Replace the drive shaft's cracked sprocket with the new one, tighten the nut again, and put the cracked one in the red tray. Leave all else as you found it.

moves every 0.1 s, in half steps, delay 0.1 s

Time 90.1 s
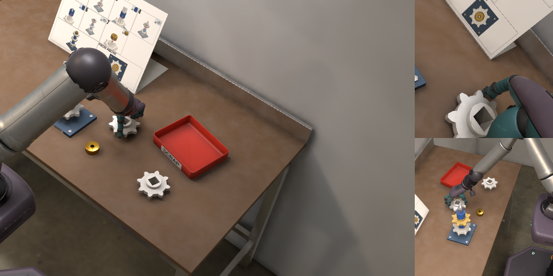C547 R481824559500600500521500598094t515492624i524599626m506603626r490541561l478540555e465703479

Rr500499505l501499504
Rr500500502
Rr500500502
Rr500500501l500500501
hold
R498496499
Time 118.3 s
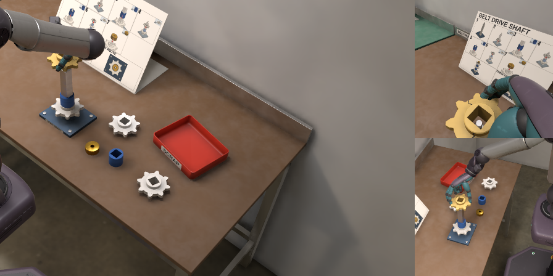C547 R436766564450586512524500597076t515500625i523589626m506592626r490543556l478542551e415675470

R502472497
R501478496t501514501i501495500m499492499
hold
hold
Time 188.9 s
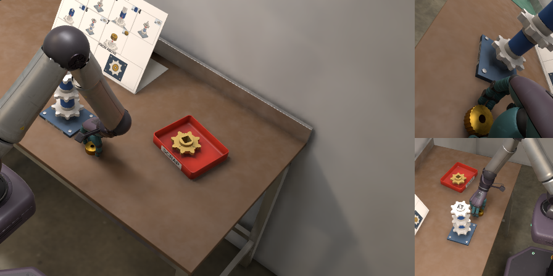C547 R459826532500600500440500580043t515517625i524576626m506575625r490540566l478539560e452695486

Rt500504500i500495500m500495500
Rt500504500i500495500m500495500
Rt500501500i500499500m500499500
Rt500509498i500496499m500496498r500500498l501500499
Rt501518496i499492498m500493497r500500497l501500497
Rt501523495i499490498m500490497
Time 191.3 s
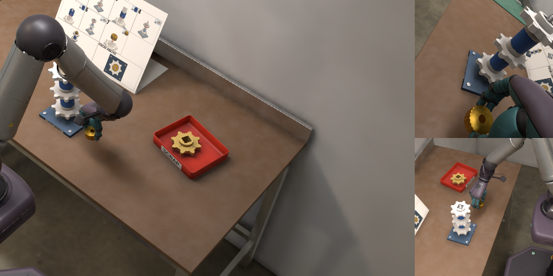C547 R458803532500600500439500579036t515520624i524571625m506572625r490543556l478541551e437683478

R489412512500462500500
R488414516500454500500
R488414516500452500500
R488416519500452500500e481494505
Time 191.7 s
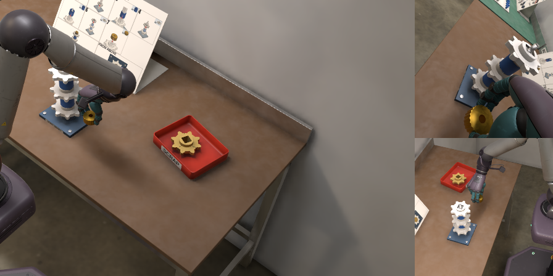C547 R457791535500600500425500566036t515520624i524571625m506572625r490543556l478541551e432680475

R488416519499452502500
R487418520499452502500
R487420520499452502500
R487418518500452500500
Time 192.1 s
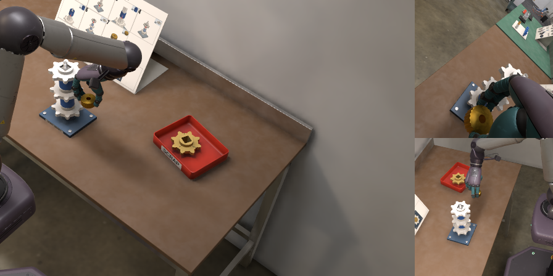C547 R455777538500600500409500542036t515520624i524571625m506572625r490543556l478541551e429680476

R485424519500452500500
R482434524500452500500
R477452530500452500500
R469470537500452500500t503522494l500501500
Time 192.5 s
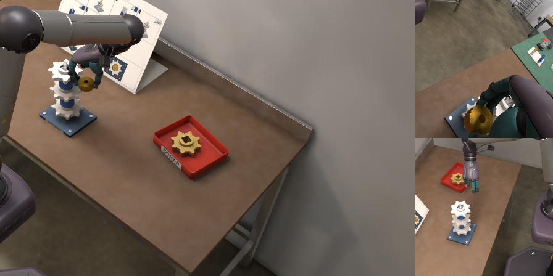C547 R452764543500600500401500512036t515520624i524571625m506572625r490543556l478541551e430680479

R466484542500452500500
R462494544500452500500
R465498543500452500500
R462498544500452500500
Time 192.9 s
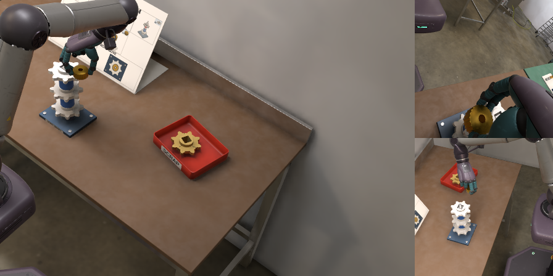C547 R447763549500600500401500488036t516521624i524572625m506572625r490543556l478542551e432684486

R463498545500454500500
R465498543500456500500
R468498539500458500500
R471496535500462500500
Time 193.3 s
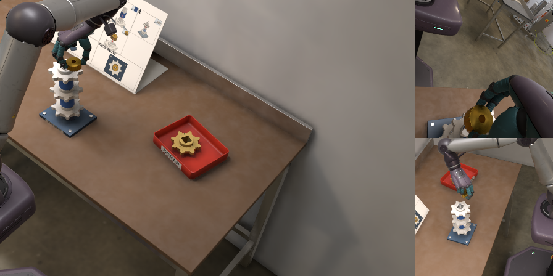C547 R441763557500600500408500462036t516521624i524572625m506572625r490543556l478542551e433688494

R475498529500466500500
R479500524500472500500
R482502517500478500500
R486502512500484500500
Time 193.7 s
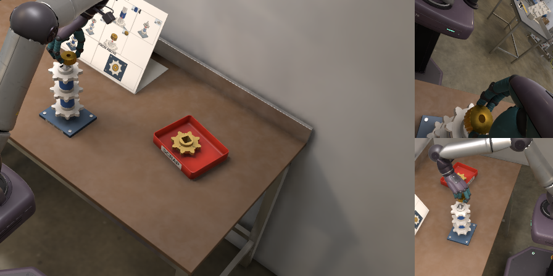C547 R437763562500600500417500445036t516521624i524572625m506572625r490543556l478542551e432692500

R491502508500488500500
R494504505
R497506500
R498508499
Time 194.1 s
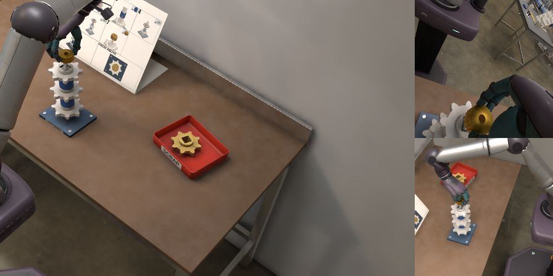C547 R435764564500600499420500439036t516521624i524572625m506572625r490543556l478542551e432694502

R500508497
R500508497
hold
hold
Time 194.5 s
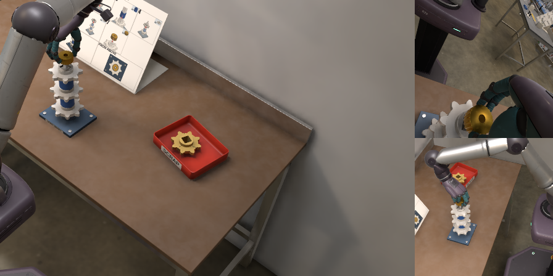C547 R435766564500600499421500439036t516521624i524572625m506572625r490543556l478542551e432694502

hold
Rt501522495
hold
hold
R500500497
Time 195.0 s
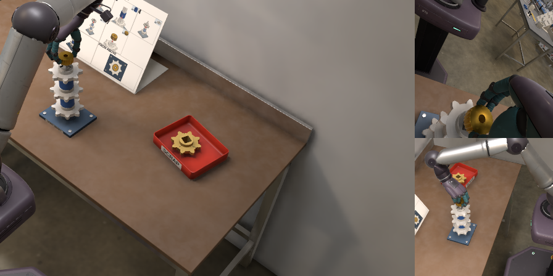C547 R435766564500600499420500439036t516520624i524572625m506572625r490543556l478542551e432694502

R495502496
R495504496
hold
R500502497
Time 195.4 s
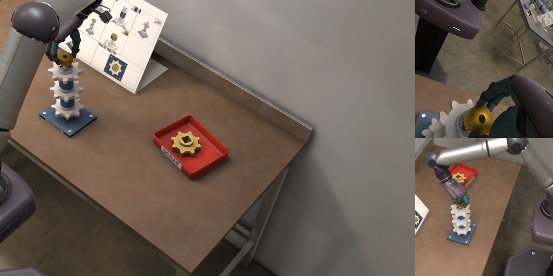C547 R434767564500600499420500439036t516520624i524572625m506572625r490543556l478542551e432694502

R500502497
R500502497
R500502497
R501502496
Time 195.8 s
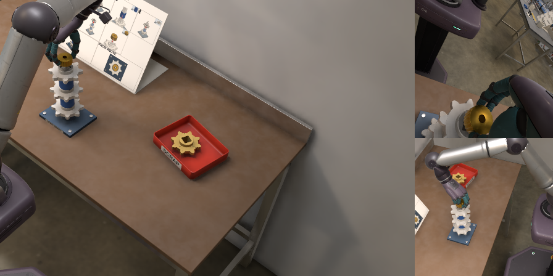C547 R434768564500600499420500439036t516520624i524571625m506572625r490543556l478542551e432694502

R501504496
hold
R501502496
hold
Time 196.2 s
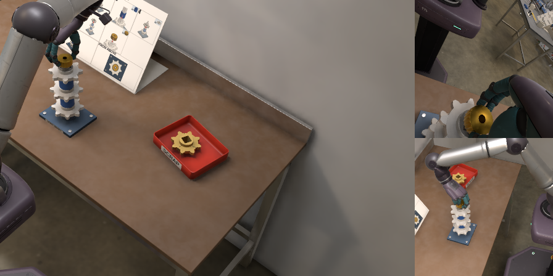C547 R434769564500600500421500439036t516520624i524571625m506572625r490543556l478542551e432694502

hold
hold
R501500496
R502502497
R502504497
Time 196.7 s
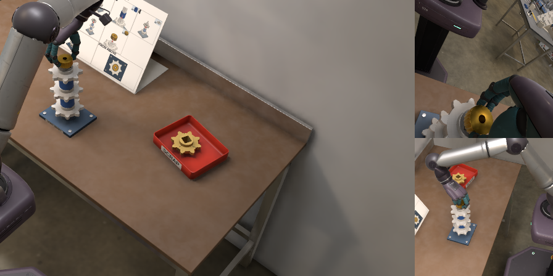C547 R434769564500600500421500439036t516520624i524571625m506572625r490543556l478542551e432694502

hold
R502502497
hold
R501502498
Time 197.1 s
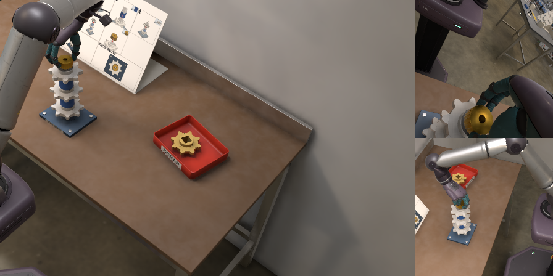C547 R434770564500600500421500439036t515520624i524571625m506572625r490543556l478542551e433694503

R502502497
R502504497
hold
hold
R502502497500516500500
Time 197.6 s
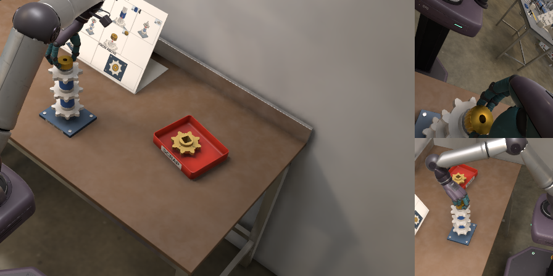C547 R434770564500600500420500440036t515521624i524571625m506572625r490543556l478542551e433695503

R502502497500532500500e497490488
R502502497500544500500
R501502496500546500500
R501502496500548500500
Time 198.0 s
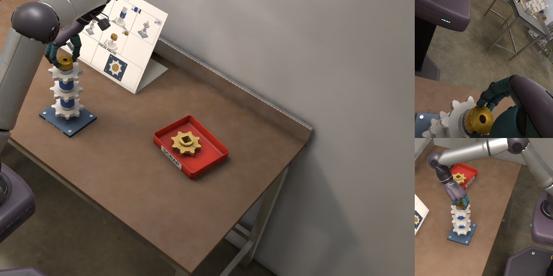C547 R434770564500600499409500459036t514521624i524571625m506572625r490543556l478542551e432693500

R501502496500548500500
R502502494500548500500
R502502494502548501500
R501502496502550501500t505522495
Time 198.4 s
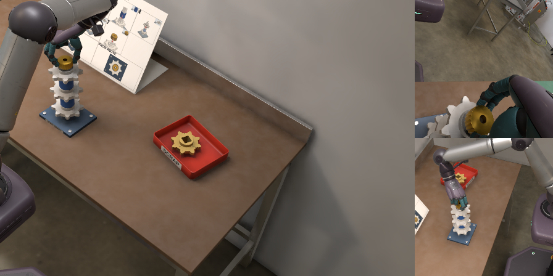C547 R434770564500600499402500482036t513521624i524571625m506572625r490543556l478542551e432689496

R501502496500550500500
R502502497500550500500
R502502497500548500500
R502502497500548500500t506522495
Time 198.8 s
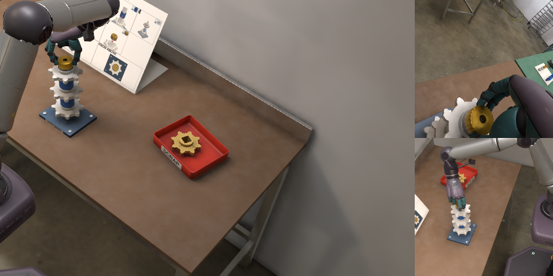C547 R434770564500600500400500510036t514521624i524571625m506572625r490543556l478542551e430686491

R502502497500548500500
R501500496500550500500
R501500496500550500500
R501500496500550500500
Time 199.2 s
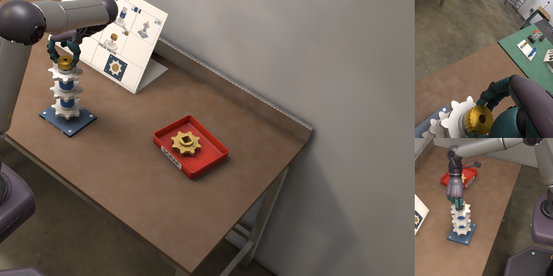C547 R434770565500600500407500537036t516521624i524571625m506572625r490543556l478542551e427682486

R501500496500548500500
R502500494501548498500
R500500493501548498500
R499500494500548500500
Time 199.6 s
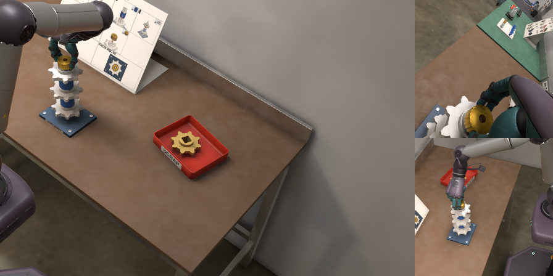C547 R434770565500600500420500560036t516521624i524572625m506572625r490543556l478542551e423679480

R499502494500548500500
R499502494500548500500
R501502496500548500500
R501502496500550500500
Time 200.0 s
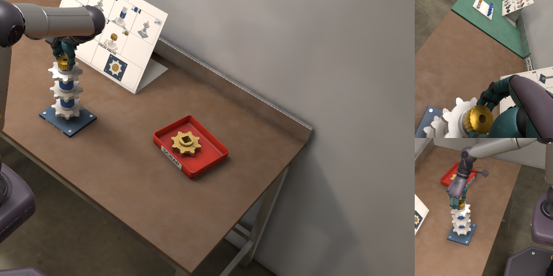C547 R435770565500600500442500582036t516521624i524572625m506572625r490543556l478542551e419677476

R500500497500550500500
R498500496500548500500
R500500497500548500500
R498500496500548500500
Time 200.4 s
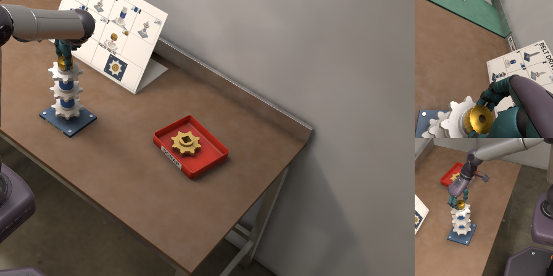C547 R435770565500600499464500593036t516521625i524572625m506572625r490543556l478542551e415675471

R498500496502548501500
R499500494501548498500
R499502494500548500500
R499502494500548500500
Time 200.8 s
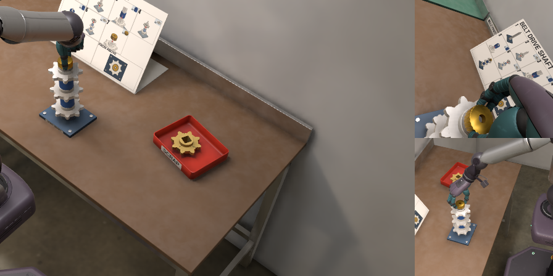C547 R435770565500600500490500600036t517521624i524572625m506572625r490543556l478542551e410674468

R501502496500548500500
R499502494500548500500t502521494i498488497
R499502494500548500500
R498502496500550500500
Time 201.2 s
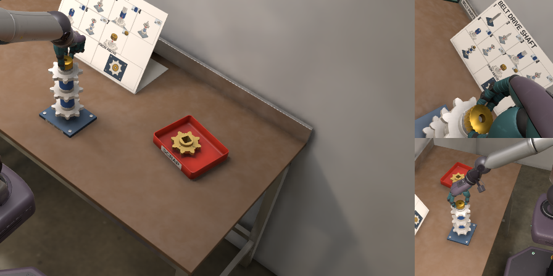C547 R435770564500600500521500598036t517521624i524572625m506572625r490543556l478542551e407673466

R498502496500548500500
R498502496500548500500
R498502496500548500500
R498502496500548500500e463504512
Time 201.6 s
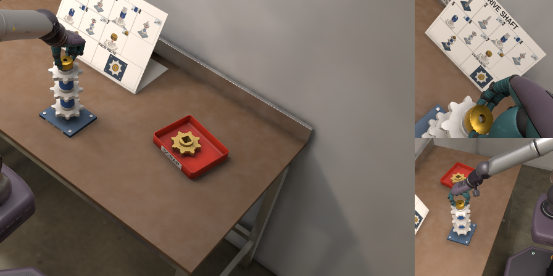C547 R435771564499600500547500588036t516521624i524572625m506572625r490543556l478542551e402673466

R498502496498548499500
R498502496498548499500
R500502497498550499500
R500500497500550500500
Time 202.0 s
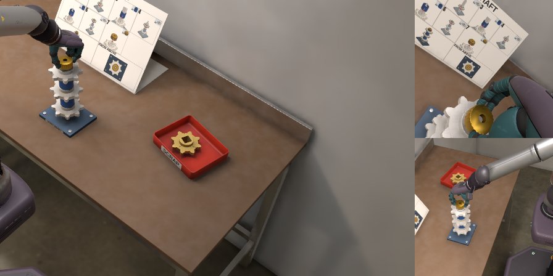C547 R435771564499600500567500575036t516521624i524572625m506572625r490543556l478542551e397674468

R501500498501550498500
R500500497501548498500
R500500497500548500500
R500500497500548500500
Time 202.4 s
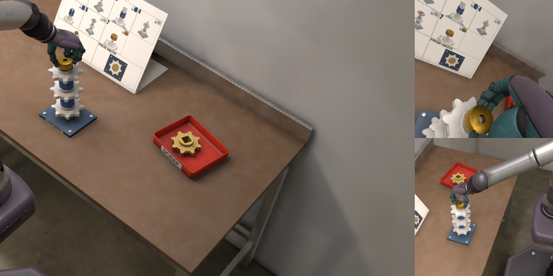C547 R435771564500600501585500553036t516521624i524572625m506572625r490543556l478542551e392675472

R500500497500548500500
R500500497500548500500
R501500498500548500500
R501500498500548500500
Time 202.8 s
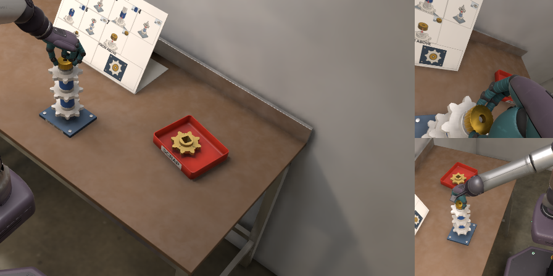C547 R435771564500600501596500528036t516521624i524572625m506572625r490543556l478542551e387678478

R502500497500548500500
R502498497500548500500
R501498498499548502500
R501498498499548502500
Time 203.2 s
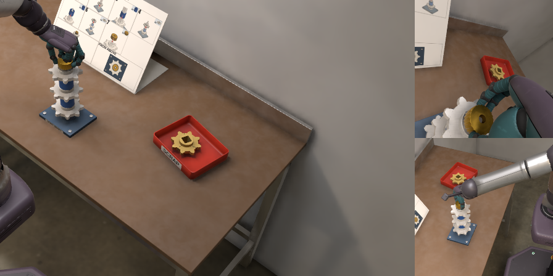C547 R435771564500600500600500501036t516520624i524571625m506572625r490543556l478542551e382681484

R501498498500548500500
R500500497500546500500
R500500497500546500500
R500500497500548500500
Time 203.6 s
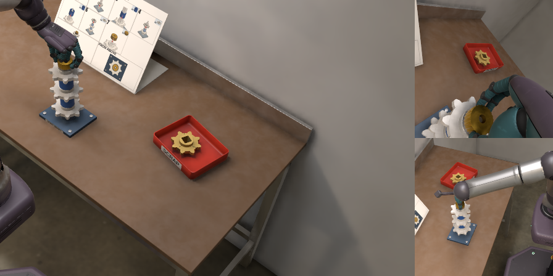C547 R435771564500600500596500470036t516520624i524571625m506572625r490543556l478542551e380685491

R500500497500548500500t502522495
R500500497500548500500
R501500498500548500500
R501500498500548500500
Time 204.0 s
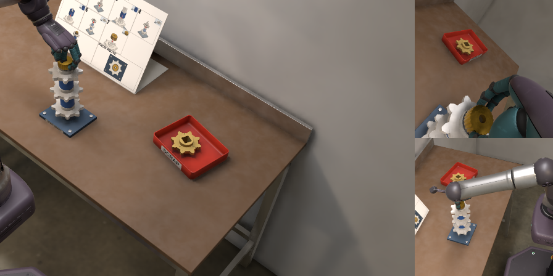C547 R435771564500600500585500448036t515520624i524571625m506572625r490543556l478542551e378690498

R501500498500548500500
R501500496500546500500
R502500497499546502500
R502500497499546502500
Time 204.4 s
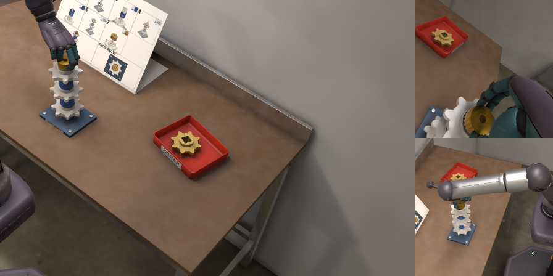C547 R435771564501600500568499427036t515520624i524571625m506572625r490543556l478542551e379694505

R501500498502548501500
R500500497500548500500
R501500496500548500500
R501500496500548500500
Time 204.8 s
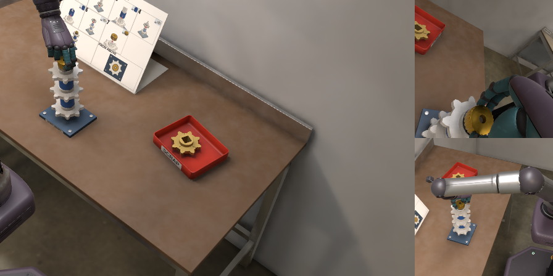C547 R435771564500600500543500410036t515520624i524571625m506572625r490543556l478542551e381699511

R502500497500548500500
R502500497502548501500
R502500497500544500500
R502500497500532500500
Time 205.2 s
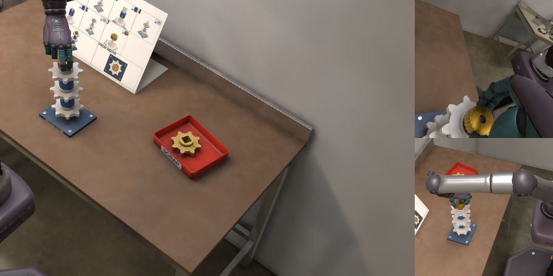C547 R434771564500600500518500402036t515520624i524571625m506572625r490543556l478542551e384702515

hold
hold
hold
hold
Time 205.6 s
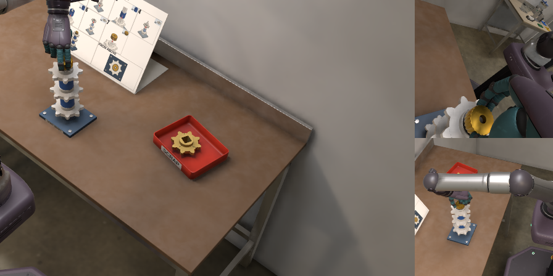C547 R435771564500600500513500401038t514519624i524572625m506572625r490543556l478542551e385703516

Rt502511498i499494499m500495498
R502500497t501500500i500500501m500499500
Rt500498500i500502500m500502500
Rt500496500i500504500m500504500
Rt501493500i500509500m500509500r500499502l500499501
Rt501493500i500508500m500508500r500497503l501498505
Rt501496500m500505500r500499505l500499503
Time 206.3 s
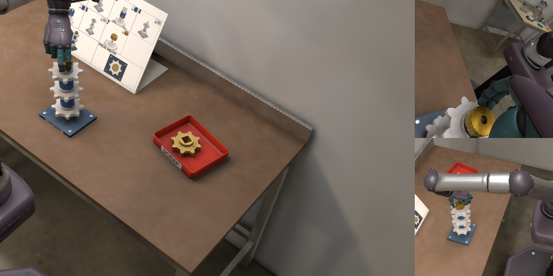C547 R435771564500600499513499401052t515513624i524579625m506580625r490542557l478541552e386703516

Rt500499500r500499503l501498505
R501498496502480501500t500501500r500501505l501499504
R501500496502446501500r500499505
R498498496502412501500r500499505
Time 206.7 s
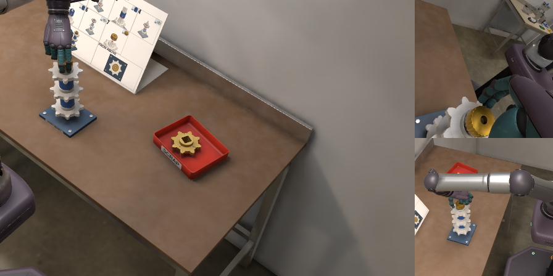C547 R435771564500600500523500403054t515512624i524581625m506581625r490541563l479539558e384701515

R498498496500394500500r500500502l500500502
R500496497500386500500r500500501
R501498498500384497500
R501498498501382498500
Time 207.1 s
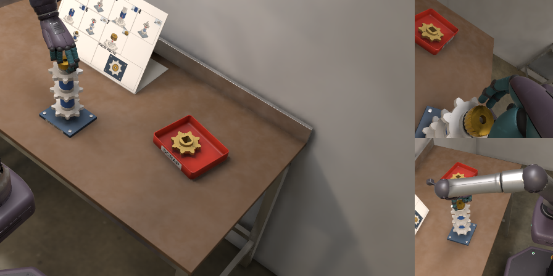C547 R435771564499600500575501434054t515512624i524581625m506581625r490540566l479539560e379692502

R500500497501382498500
R500500497500384500500
R500500497501384498500
R498498499501384498500
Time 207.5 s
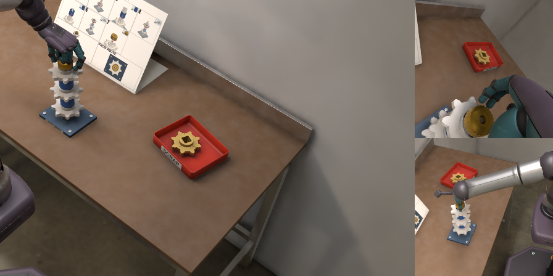C547 R435771564499600500600501504054t515512624i524581625m506581625r490540566l479539560e382682486

R497498498501382498500
R500498497501384498500
R500498497502388501500
R502498497502398501500
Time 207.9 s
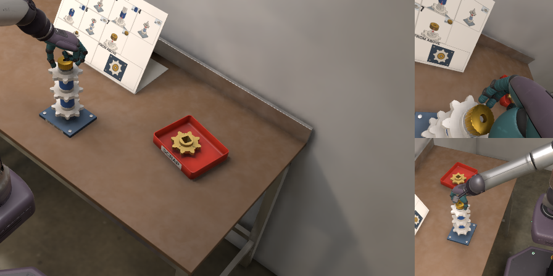C547 R435771564499600499577501564054t515512624i524581625m506581625r490540566l479539560e393675472

R502496497503410500500
R502494497503422500500
R501494498503430500500
R502496497503434500500
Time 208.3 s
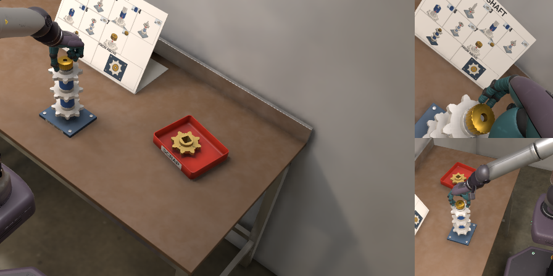C547 R435771564500600499545501589054t515512624i524581625m506581625r490540566l479539560e401673467

R504496498503434500500
R503496500503434500500
R503496500502430501500
R501496498502420501500
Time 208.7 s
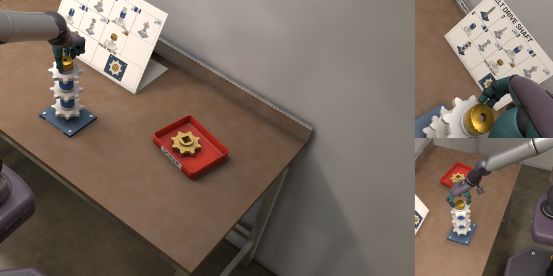C547 R435771564500600499509501600054t515512624i524581625m506581625r490540566l479539560e408673467

R500498497502408501500
R501496498502396501500
R500498500502388501500
R501496498502384501500
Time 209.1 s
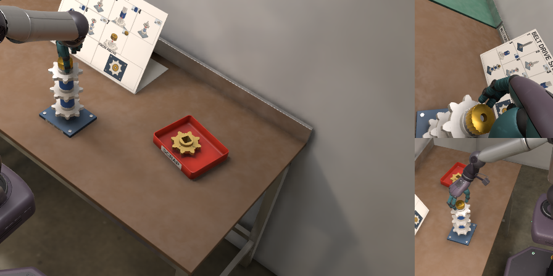C547 R435771564501600499447501585054t515512624i524581625m506581625r490540566l479539560e416675473

R501498498500384503500
R502498497500384503500e559542578
R502500497499384502500
R501500496500384500500
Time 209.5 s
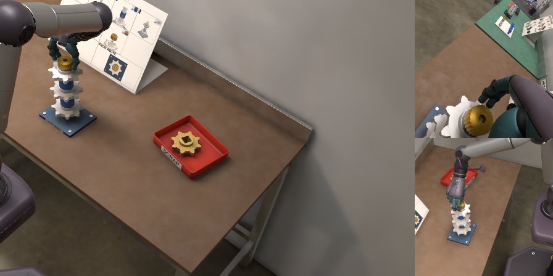C547 R435770565500600500406500534054t515512624i524581625m506581625r490540566l479539560e426682484

R500502497500384500500
R501500496498384499500
R501500496497384500500
R501500496498384499500
